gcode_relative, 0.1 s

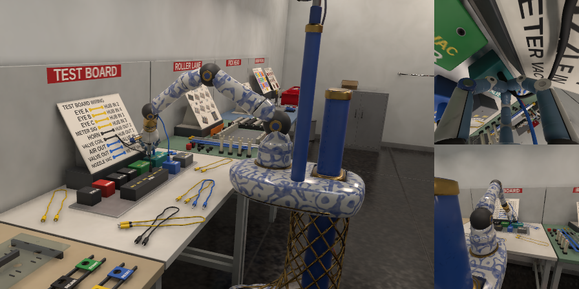R 683 -78 91, 26 -44 -86, 43 -74 51, 1, tips 0 -7 130, 7 4 134, -11 5 133. Base. Camera -202 1513 597, 31 -92 -25, -94 -33 5

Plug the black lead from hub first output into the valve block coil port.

G91 G1 X0.0 Y0.0 Z0.0 A0.0 B0.0 C0.0 S3.6
